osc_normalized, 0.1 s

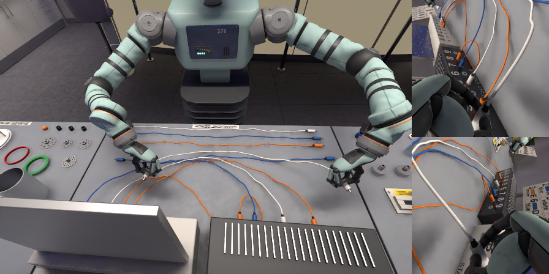R 570 -169 115, 41 -9 -91, 20 98 0, 3, tips 15 28 90, 16 48 92, 5 37 53. L 574 378 115, 40 22 -89, -21 97 14, 3, tips 15 -28 90, 15 -49 91, 5 -38 53. Base. Camera 857 60 634, -65 -10 -75, -8 99 -6

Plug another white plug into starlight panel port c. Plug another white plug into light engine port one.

[0.042, 0.039, 0.004, -0.004, 0.004, 0.044, 1.00, 0.000, 0.000, 0.000, 0.000, 0.000, 0.000, 0.000, 0.000, 0.000, 0.022, 0.009, 0.007, 0.007, 0.005, -0.037, 1.00, 0.000, 0.019, 0.013, -0.006, -0.025, 0.013, 0.000, 0.000, 0.000, 0.000, 0.000, 0.000]
